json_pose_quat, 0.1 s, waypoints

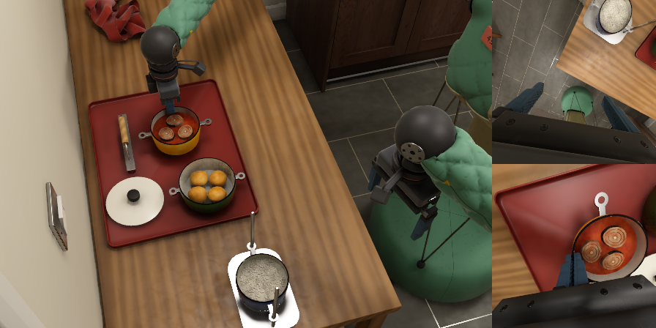R 867 -389 82, 0 0 -100, 26 96 -1, 4. L 694 215 288, 0 0 -100, 0 -100 0, 110. Camera 1200 533 1153, -31 -50 -81, -86 52 0
{"right": {"position": [0.867, -0.389, 0.082], "rotation": [0.001, -0.134, -0.991, 0.003], "gripper": 0.004}, "left": {"position": [0.694, 0.215, 0.288], "rotation": [0.001, -1.000, 0.000, 0.001], "gripper": 0.110}}

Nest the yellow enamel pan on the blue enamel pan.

{"right": {"position": [0.866, -0.389, 0.089], "rotation": [0.000, -0.134, -0.991, -0.001], "gripper": 0.000}, "left": {"rotation": [0.001, -1.000, 0.000, 0.000]}}
